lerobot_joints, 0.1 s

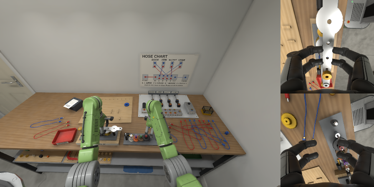R joints -17 4 46 63 119 149 -26, 525 -63 96, 1 0 -100, -95 30 -1, 48, tips 18 -32 131, 18 32 130, -18 32 131, -18 -32 131. L joints 10 -15 76 57 108 161 99, 484 272 148, 0 0 -100, -100 -1 0, 18, tips 17 18 129, 18 -16 130, -18 -16 130, -18 17 130. Torso joints 780. Base. Camera 119 4 778, 77 3 -63, 3 -100 0
{"right_j1.pos": -16.8, "right_j2.pos": 4.4, "right_j3.pos": 46.0, "right_j4.pos": 63.2, "right_j5.pos": 119.3, "right_j6.pos": 148.6, "right_j7.pos": -26.1, "right_grip.pos": 38, "right_thumb_x.pos": 18.3, "right_thumb_y.pos": -32.0, "right_thumb_z.pos": 131.1, "right_index_x.pos": 18.4, "right_index_y.pos": 32.0, "right_index_z.pos": 130.4, "right_middle_x.pos": -18.4, "right_middle_y.pos": 31.6, "right_middle_z.pos": 130.6, "right_ring_x.pos": -18.4, "right_ring_y.pos": -31.6, "right_ring_z.pos": 130.7, "left_j1.pos": 10.3, "left_j2.pos": -15.1, "left_j3.pos": 75.5, "left_j4.pos": 57.1, "left_j5.pos": 108.5, "left_j6.pos": 160.9, "left_j7.pos": 98.9, "left_grip.pos": 14, "left_thumb_x.pos": 17.5, "left_thumb_y.pos": 17.7, "left_thumb_z.pos": 128.9, "left_index_x.pos": 18.4, "left_index_y.pos": -15.8, "left_index_z.pos": 129.9, "left_middle_x.pos": -18.4, "left_middle_y.pos": -16.3, "left_middle_z.pos": 129.7, "left_ring_x.pos": -18.4, "left_ring_y.pos": 17.2, "left_ring_z.pos": 129.9, "t1.pos": 779.8, "forward.pos": 0.0, "left.pos": 0.0, "turn_left.pos": 0.0}

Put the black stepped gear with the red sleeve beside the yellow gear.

{"right_j1.pos": -21.2, "right_j2.pos": -1.2, "right_j3.pos": 50.9, "right_j4.pos": 63.8, "right_j5.pos": 118.6, "right_j6.pos": 149.6, "right_j7.pos": -36.6, "right_grip.pos": 38, "right_thumb_x.pos": 18.3, "right_thumb_y.pos": -31.4, "right_thumb_z.pos": 130.9, "right_index_x.pos": 18.4, "right_index_y.pos": 32.0, "right_index_z.pos": 130.3, "right_middle_x.pos": -18.4, "right_middle_y.pos": 31.2, "right_middle_z.pos": 130.6, "right_ring_x.pos": -18.4, "right_ring_y.pos": -31.7, "right_ring_z.pos": 130.8, "left_j1.pos": 10.3, "left_j2.pos": -15.1, "left_j3.pos": 75.6, "left_j4.pos": 57.1, "left_j5.pos": 108.4, "left_j6.pos": 160.9, "left_j7.pos": 98.9, "left_grip.pos": 2, "left_thumb_x.pos": 18.8, "left_thumb_y.pos": 5.3, "left_thumb_z.pos": 122.1, "left_index_x.pos": 17.4, "left_index_y.pos": 4.2, "left_index_z.pos": 118.9, "left_middle_x.pos": -19.4, "left_middle_y.pos": 4.6, "left_middle_z.pos": 117.7, "left_ring_x.pos": -19.4, "left_ring_y.pos": -3.8, "left_ring_z.pos": 118.6, "t1.pos": 779.9, "forward.pos": 0.2, "left.pos": 0.0, "turn_left.pos": 0.0}
